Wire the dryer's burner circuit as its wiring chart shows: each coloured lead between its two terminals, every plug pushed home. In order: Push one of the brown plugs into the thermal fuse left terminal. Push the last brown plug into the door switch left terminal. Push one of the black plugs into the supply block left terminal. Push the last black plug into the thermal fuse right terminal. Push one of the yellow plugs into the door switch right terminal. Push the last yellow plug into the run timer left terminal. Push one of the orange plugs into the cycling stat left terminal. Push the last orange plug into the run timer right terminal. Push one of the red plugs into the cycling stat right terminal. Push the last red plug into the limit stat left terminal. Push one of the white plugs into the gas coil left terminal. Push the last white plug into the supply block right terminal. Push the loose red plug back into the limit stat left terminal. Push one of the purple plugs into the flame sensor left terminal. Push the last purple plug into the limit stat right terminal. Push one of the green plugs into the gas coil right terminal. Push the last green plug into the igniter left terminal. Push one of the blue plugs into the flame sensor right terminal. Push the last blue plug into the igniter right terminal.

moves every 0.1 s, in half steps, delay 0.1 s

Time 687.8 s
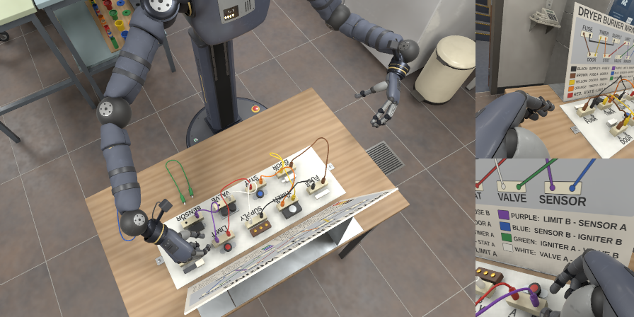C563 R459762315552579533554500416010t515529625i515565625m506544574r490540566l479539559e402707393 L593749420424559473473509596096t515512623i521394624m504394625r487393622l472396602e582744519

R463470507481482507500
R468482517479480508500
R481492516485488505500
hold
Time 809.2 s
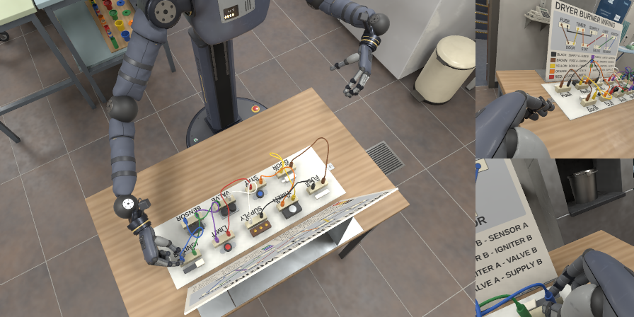C563 R444773305581556483488489401000t515538625i516559625m506545563r490543556l478542551e397733414 L576749450424559473473509596096t515512623i521394624m504394625r487393622l472396602e567746551

hold
hold
R499512498
hold
hold
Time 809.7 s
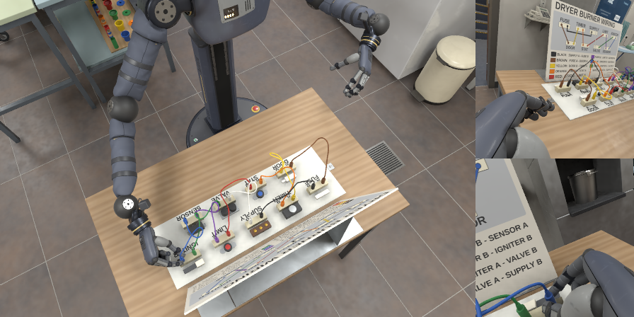C563 R444773305581556483488489401000t515538625i516559625m506545563r490543556l478542551e398733414 L576749450424559473473509596096t515512623i521394624m504394625r487393622l472396602e567746551

R500510500
R502508499
R502504499
R502502499
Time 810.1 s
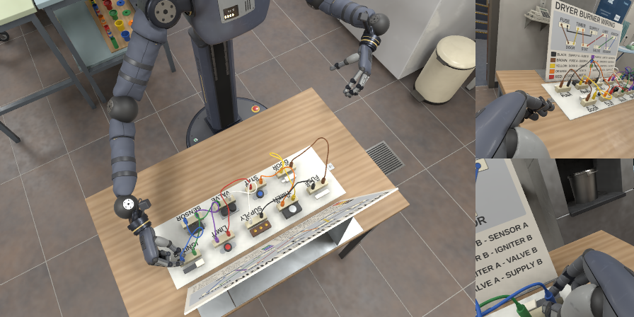C563 R444773305581556484488489401000t515538625i516559625m506545563r490543556l478542551e397733414 L576749450424559473473509596096t515512623i521394624m504394625r487393622l472396602e567746551

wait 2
Rt498511496i502489497
Rt499504499i500496499
Rt500499500i500501500
Rt500498500i500502500
Rt500497500i500503500
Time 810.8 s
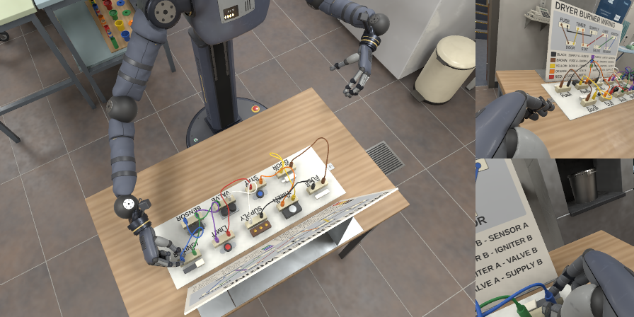C563 R444773305581556484488489401002t515536625i516560625m506545563r490543556l478542551e397733414 L576749450424559473473509596096t515512623i521394624m504394625r487393622l472396602e568746551

Rt500496500i500504500
Rt500493500i500504500m500499505r500498504l500498504
Rt500495500i500502500m500499504r500499504l500499503
Rm500499508r500498507l501498506
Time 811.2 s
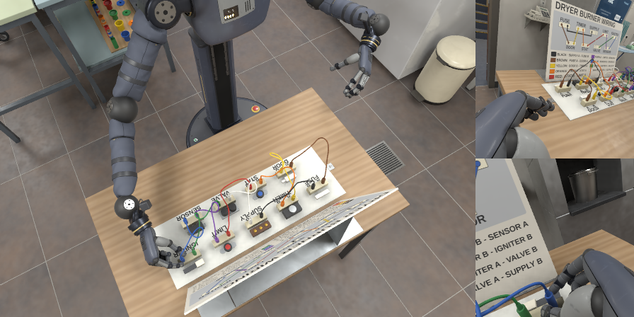C563 R444773305581556484488489401009t515530625i516565625m506544565r490542558l478541552e397733414 L576749450424559473473509596096t515512623i521394624m504394625r487393622l472396602e567746551

Ri499500500l501499502
Rm500501504r500500503l500500502
Rm500500502r500500502l500500502
Rm500500502r500500502l500500503
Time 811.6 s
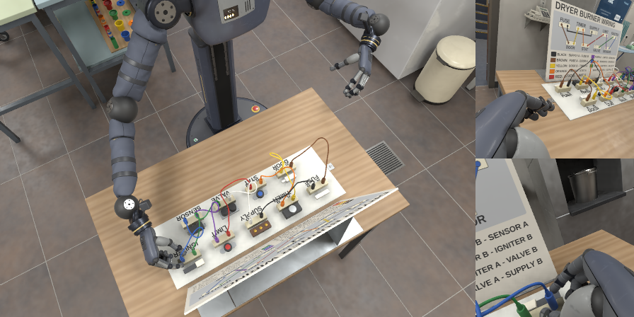C563 R444773305581556484488489401010t515529625i515565625m506543572r490541564l478540557e397733414 L576749450424559473473509596096t515512623i521394624m504394625r487393622l472396602e567746551

Rm500500502l500500502
Rm500500502r500500502l500500502
R498498501
R494498501
R487496502e487494500
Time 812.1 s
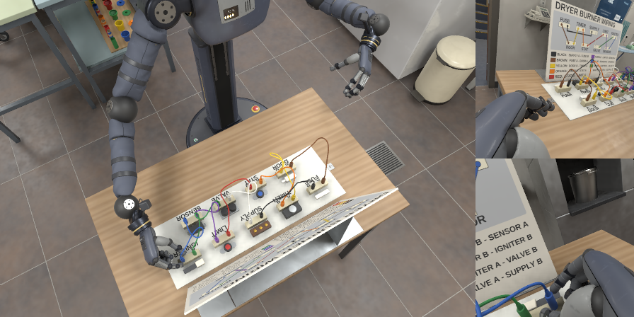C563 R443773305581556484488489401010t515529625i515565625m506543574r490541566l478540560e397733414 L576749450424559473473509596096t515512623i521394624m504394625r487393622l472396602e567746551

R482492504
R476486505
R468478502
R461468501
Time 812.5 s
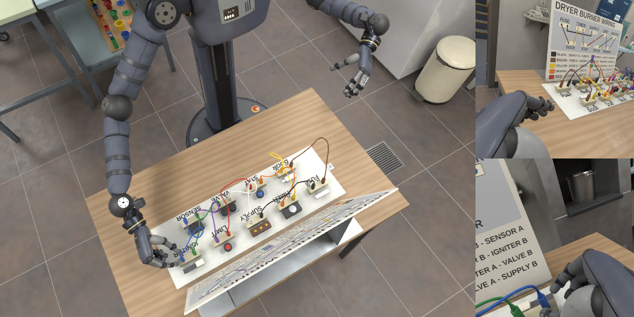C563 R438770306581556484488489401010t515529625i515565625m506543574r490541566l478540560e393731415 L576749450424559473473509596096t515512623i521394624m504394625r487393622l472396602e568746551

R455462499
R455464499
R471478499
R488490499
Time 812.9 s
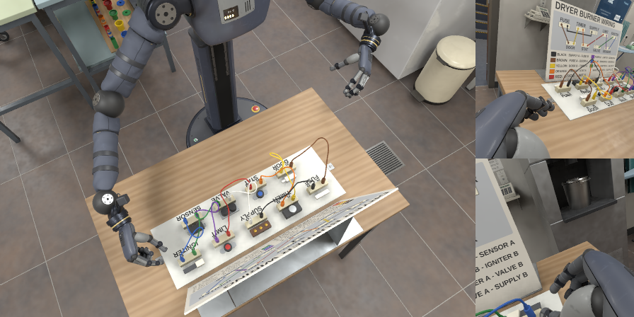C563 R430763306581556484488489401010t515529625i515565625m506543574r490541566l478540560e388727416 L576749450424559473473509596096t515512623i521394624m504394625r487393622l472396602e568746551

hold
hold
hold
Re509508500
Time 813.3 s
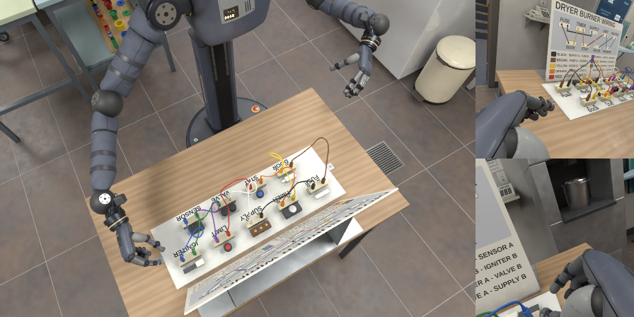C563 R430763306581556484488489401010t515529625i515565625m506543574r490541566l478540560e387727415 L576749450424559473473509596096t515512623i521394624m504394625r487393622l472396602e568746551

Re517518503
Re524524504
Rt500499500i500501500e524526504
R489484510502506504500t500491500i500509500e498516519
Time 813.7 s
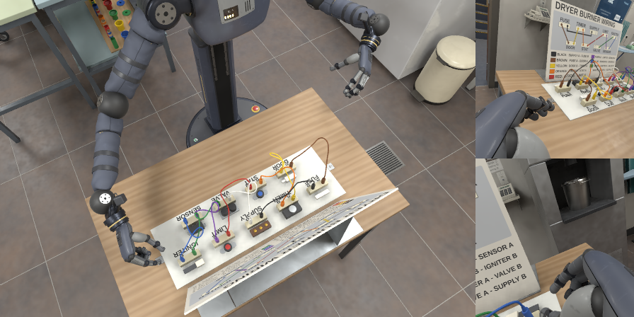C563 R430763306581556484488489401011t515529625i515565625m506543574r490541566l478540560e392731416 L576749450424559473473509596096t515512623i521394624m504394625r487393622l472396602e568746551

R473460522505516506500t500482500i500517500
R464440531508524507500t500476500i500524500
R465432534508526507500t500473500i500526500e416444542
R467432533509524505500t500478499i500521499
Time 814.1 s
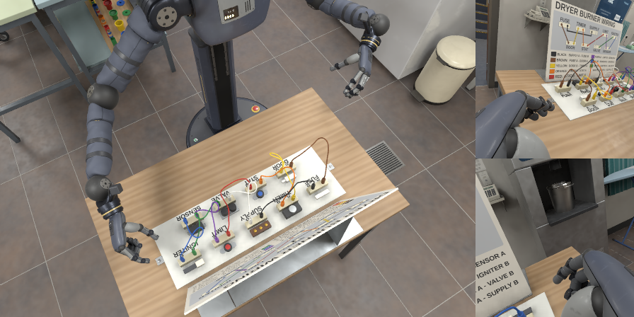C563 R423752311574562474473493404048t515504625i515591626m506543574r490541566l478540560e378725425 L576749450424559474473509596096t515512623i521394624m504394625r487393622l472396602e568746551

R469432533509524505500t500484498i500514498
R473434535510524506500i500507498
R478436542510526506500
R481436549510526506500
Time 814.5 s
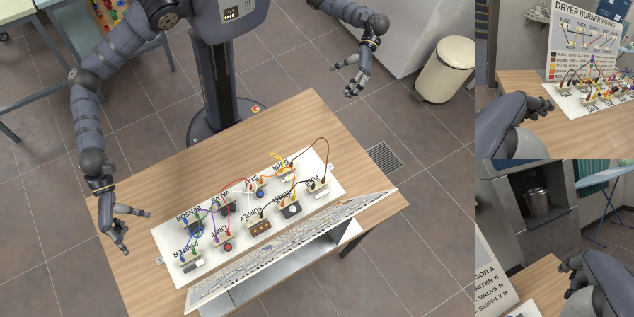C563 R416737320565567464454497411071t515488623i515606624m506543574r490541566l478540560e369718433 L576749450424559473473509596096t515512623i521394624m504394625r487393622l472396602e568746551

R485434552510526506500
R487434551510526506500
R487436551510526506500
R488444548510524506500
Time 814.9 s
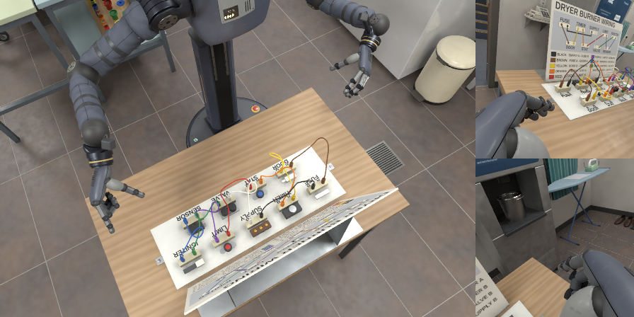C563 R413724329555572458440499420071t515488623i515606624m506543574r490541566l478540560e367718437 L576749450424559473473509596096t515512623i521394624m504394625r487393622l472396602e568746551

R488452544509520505500
R490464534506516504500
R494476525506512504500
R496488515
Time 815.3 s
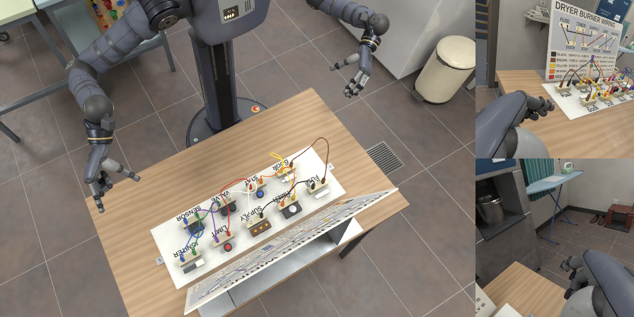C563 R411716337547576454431500428071t515488623i515606624m506543574r490541566l478540560e366717437 L576749450424559473473509596096t515512623i521394624m504394625r487393622l472396602e568746551

R498496505503502501500
hold
hold
Lt501500500i500499500
Lt524485503i501491496m500495499r500499500
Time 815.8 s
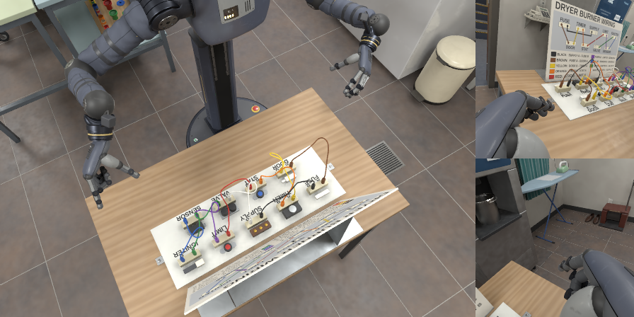C563 R411715337546576455430500429071t515488623i515606624m506543574r490541566l478540560e366717437 L576749450424559473473509596096t515512623i521394624m504394625r487393622l472396602e568746551

Lt552455494i503480490m500483497r499490497l499497498
Lt558426475i505465476m500470490r498479491l496495496
Lt529411456i505468475m500463481r496475486l491488490
Lt494426458i503482483m500476486r496475481l489482483
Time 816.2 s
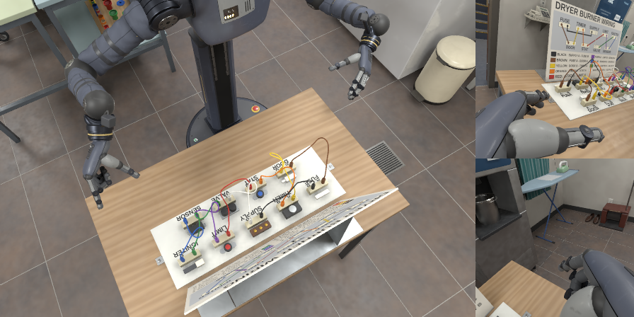C563 R411715337546576455430500429071t515488623i515606624m506543574r490541566l478540560e366717437 L576749450424559473473508596064t580442602i526362604m504363616r485373613l468392600e568746551

Lt480457474m500487490r497484486
Lt484483491i500499499m500493494r499495496l497495495
Lt494498502i501503503m500510507r500505505l499498498
Lt493507510i502513511m501563521r502540521l501514511
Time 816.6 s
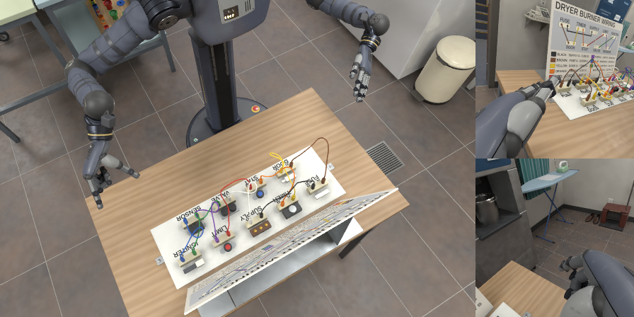C563 R411715337546576455430500429071t515488623i515606624m506543574r490541566l478540560e366717437 L576749450424559473473509596030t560400577i527359601m504350607r483361603l461380589e568746551

Lt487514515i503519515m501604493r506587505l508554515
Lt478519514i502522515m501591449r507595460l515580487
Lt480514508i501516509m500547443r504559440l514565457
Lt486508503i500511505r502517455l511528453
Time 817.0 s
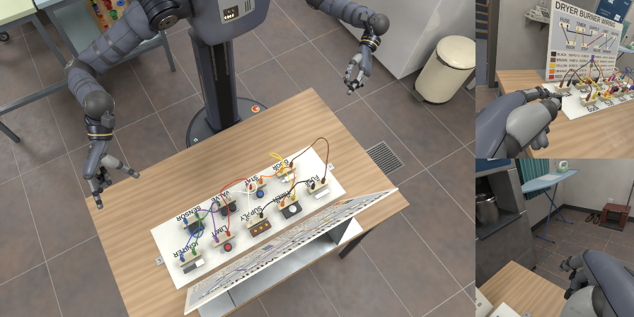C563 R411715337546576455430500429071t515488623i515606624m506543574r490541566l478540560e366717437 L576749450424559473473509596000t538417594i529383618m505460576r490463577l475460581e568746551

Lt494503499i499507503
Lt499503501m500499494r500499494l501500494
L497498495501500497500t500502501l500499496
L490492483501502493500t500502501r500499497
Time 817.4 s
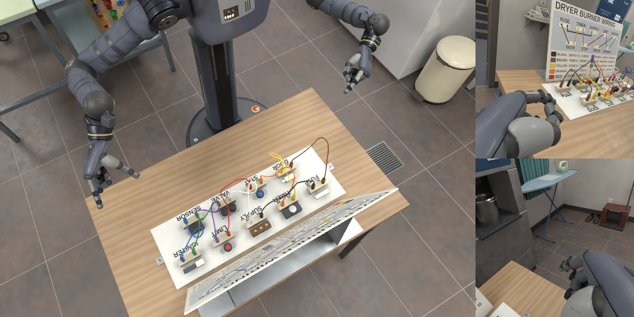C563 R411715337546576455430500429071t515488623i515606624m506543574r490541566l478540560e366717437 L576749449425560474473508596000t533421595i528390621m505460564r490462559l478463556e568746551

L482486467502502486500t500501500
L474482446503502479500e525504459
L467478431504504471500
L461478423503504470500
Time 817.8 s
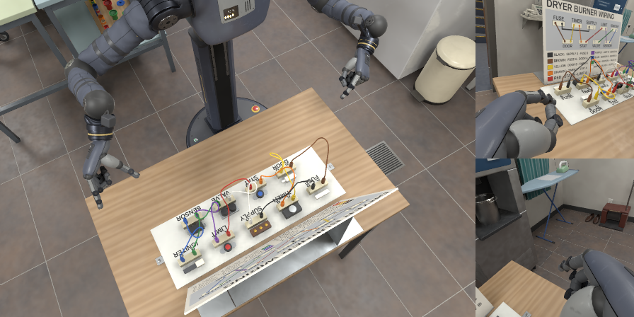C563 R411715337546576455430500429071t515488623i515606624m506543574r490541566l478540560e366717437 L571746439433571477477510597000t533422595i528390621m505459564r490462559l478463555e573746543

L458480422503502470500
L457480425503502470500
L458478427503504470500
L461476428503504470500
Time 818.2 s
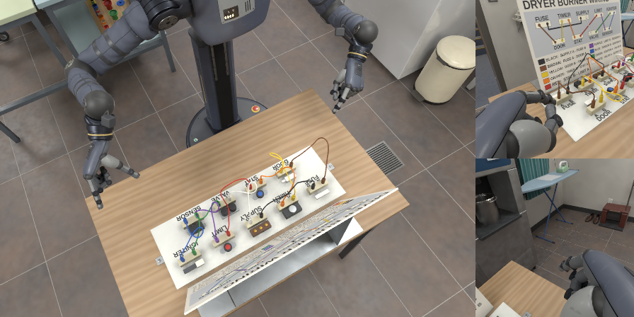C563 R411715337546576455430500429071t515488623i515606624m506543574r490541566l478540560e366717437 L563742423450585481482512598000t533422595i528390621m505459564r490462559l478463555e580745525

L461476428503504470500e508494396
L459476429503502470500
L459480429504502471500
L460486430504504476500
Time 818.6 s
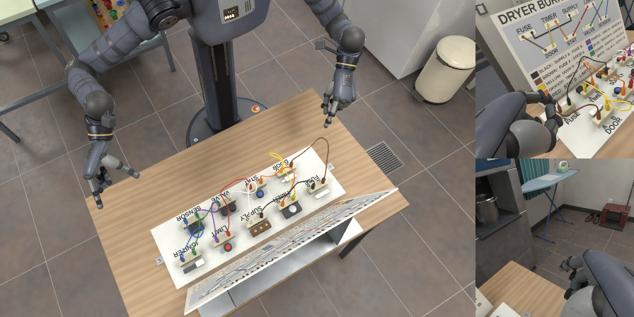C563 R411715337546576455430500429071t515488623i515606624m506543574r490541566l478540560e366717437 L555738408469594485487512598000t533422595i528390621m505459564r490462559l478463555e581743502

L458492431501504479500
L456496430502502481500
L453500429502502481500
L452502428502502481500
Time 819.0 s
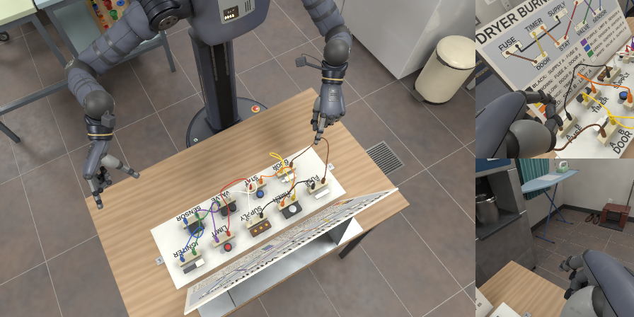C563 R411715337546576455430500429071t515488623i515606624m506543574r490541566l478540560e366717437 L545737391485598488492511599000t533422595i528390621m505459564r490462559l478463555e576739484

L456510432500502482500e479472437
L468524451e494478465
L481536469498500496500
L491544480e504496500
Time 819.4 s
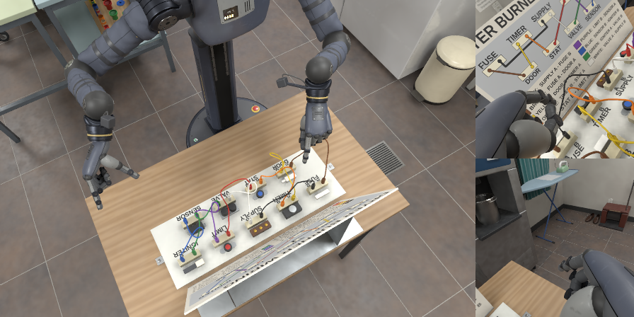C563 R411715337546576455430500429071t515488623i515606624m506543574r490541566l478540560e366717437 L539743381492599488493511599000t533422595i528390621m505459564r490462559l478463555e573735475

L492544484e512492501
L494540483
L492534484
L494524487
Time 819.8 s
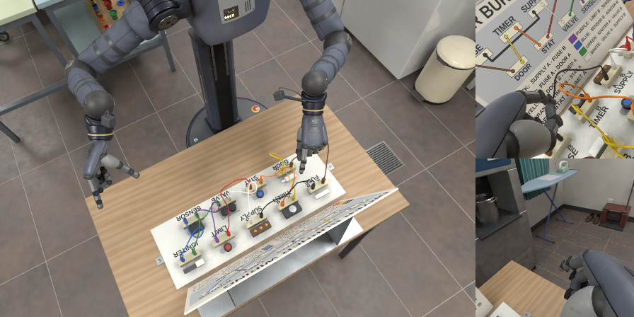C563 R411715337546576455430500429071t515488623i515606624m506543574r490541566l478540560e366717437 L537750378491599488493511599000t533422595i528390621m505459564r490462559l478463555e573734475

L498514492
L498506496
hold
hold
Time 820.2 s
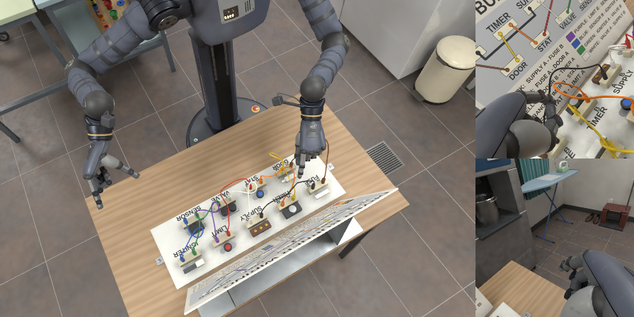C563 R411715337546576455430500429071t515488623i515606624m506543574r490541566l478540560e366717437 L537752376491599488493512599000t533422595i528390621m505459564r490462559l478463555e573735475

L499508498
L499516494498500501500
L500524491496502500500
L500528491496502500500
L500530491496500500500
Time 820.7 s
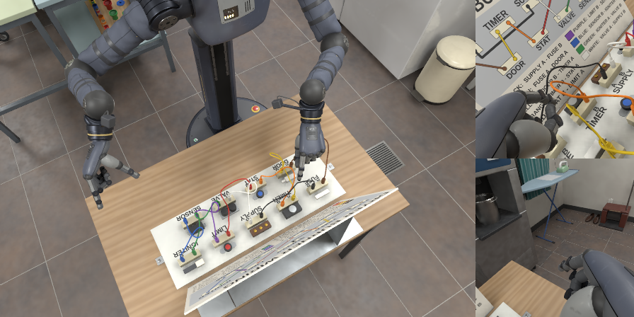C563 R411715337546576455430500429071t515488623i515606624m506543574r490541566l478540560e366717437 L537757375491599486494513599000t533422595i528390621m505459564r490462559l478463555e572736476

L497528490
L497526493
L499526494
L499524494
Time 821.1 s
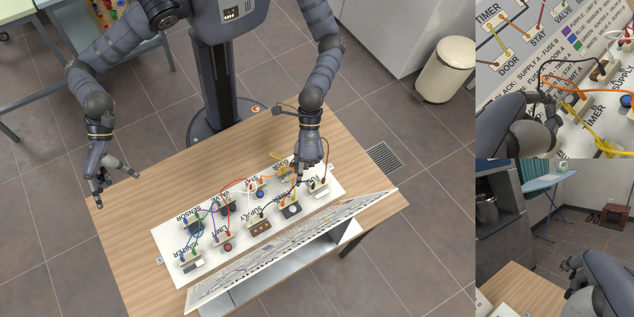C563 R411715337546576455430500429071t515488623i515606624m506543574r490541566l478540560e366717437 L536762373491598485494515599000t533422595i528390621m505459564r490462559l478463555e570738476

L498522492
L497520495
L498518496
L499512498
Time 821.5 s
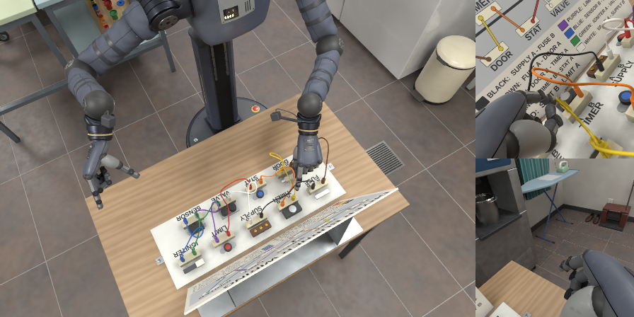C563 R411715337546576455430500429071t515488623i515606624m506543574r490541566l478540560e366717437 L536767371491598485494515599000t533422595i528390621m505459564r490462559l478463555e568739476

L499508498
hold
hold
hold
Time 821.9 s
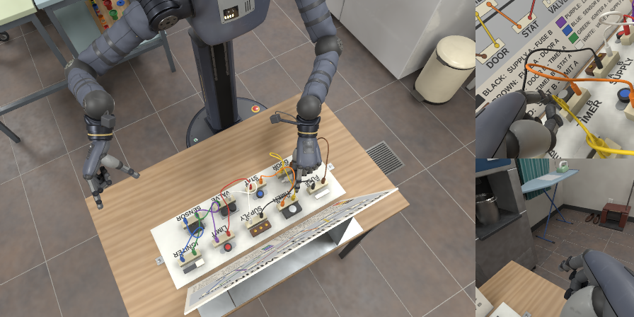C563 R411715337546576455430500429071t515488623i515606624m506543574r490541566l478540560e366717437 L536768371491598485494515599000t533422595i528390621m505459564r490462559l478463555e568739476

L499504498
L498510496
L497512495
L497510495
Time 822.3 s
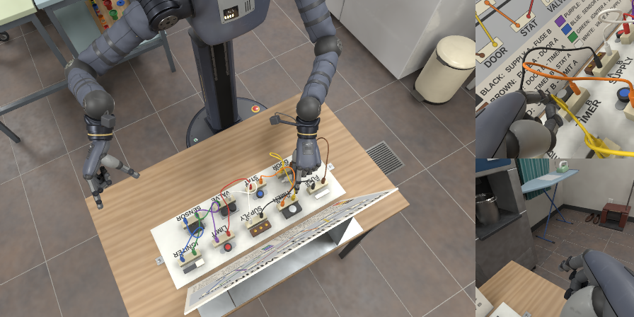C563 R411715337546576455430500429071t515488623i515606624m506543574r490541566l478540560e366717437 L535770370491598485494515599000t533422595i528390621m505459564r490462559l478463555e567739476

L500510496
L501508497
L499506498i501499500
L499504498
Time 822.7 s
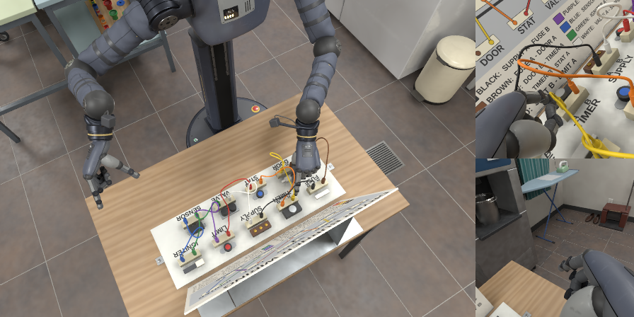C563 R411715337546576455430500429071t515488623i515606624m506543574r490541566l478540560e366717437 L535772370491598485494515599000t533422595i528390622m505459564r490462559l478463555e566740476

L499504498
L499504498
Li501500499
L500504500i501500499
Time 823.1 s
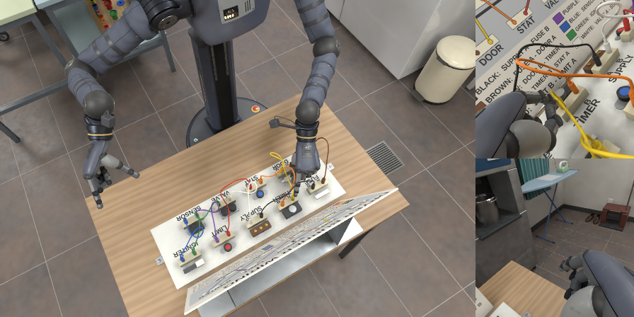C563 R411715337546576455430500429071t515488623i515606624m506543574r490541566l478540560e366717437 L535772369491598484494515599000t533422595i529389621m505459564r490462559l478463555e566740476

Li501501500
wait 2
L499504503i501502501
hold
L501506502i500503501
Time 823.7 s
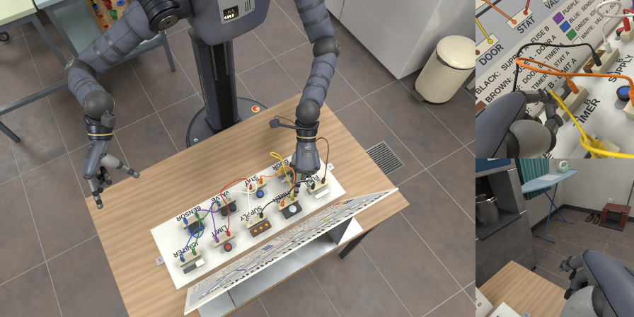C563 R411715337546576455430500429071t515488623i515606624m506543574r490541566l478540560e366717437 L535772370491598484493515599000t533422595i529388620m505459564r490462559l478463555e566740476

L501506502i500504502
hold
L501506502i500505502
hold
